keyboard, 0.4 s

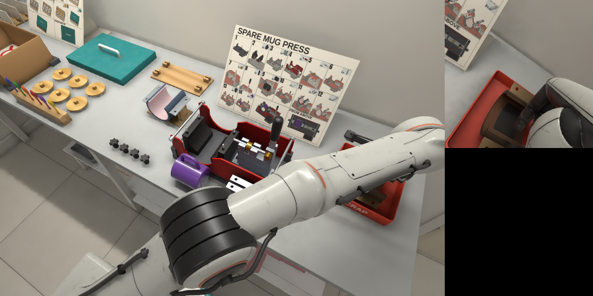R 403 645 339, -5 99 -16, 63 16 76, 13, tips 22 42 177, 22 91 178, 9 62 105, -14 57 94, -31 55 85. Base. Camera 730, -1 81 58, 100 2 0

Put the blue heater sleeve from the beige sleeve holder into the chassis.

> r12 w3
